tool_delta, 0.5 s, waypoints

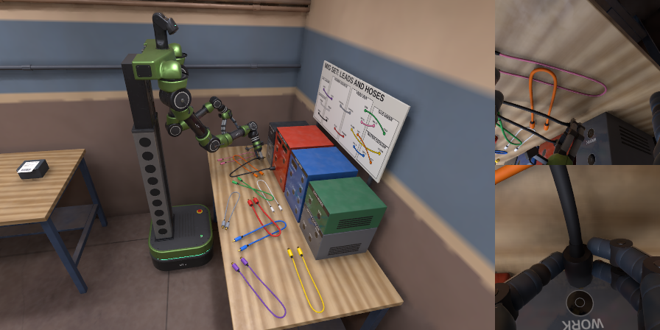R 135 1011 1584, 25 96 16, -34 -7 94, 18, tips 0 -18 145, 12 17 146, -12 18 146. L -88 898 1784, 27 93 -26, 69 0 73, 126, tips 0 75 146, 12 -74 147, -12 -74 147. Base. Camera 1061, 2 56 83, 100 -4 0

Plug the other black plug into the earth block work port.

R493504499502497514485t500526488i500479491m500478490 Lt500500500i500500500m500500500 B500500500
